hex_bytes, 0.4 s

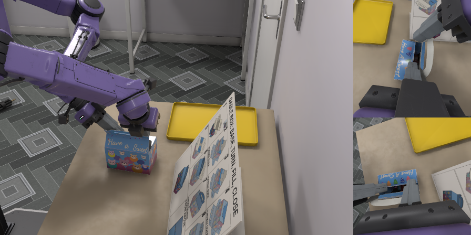R -84 707 891, 10 88 46, 98 0 -21, 0. L -166 725 918, 69 71 -15, -23 2 -97, 0. Base. Camera 837, 0 59 81, 100 0 0

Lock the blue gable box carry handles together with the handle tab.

800800800800800800FEE8098017F5800800800FFF800800800
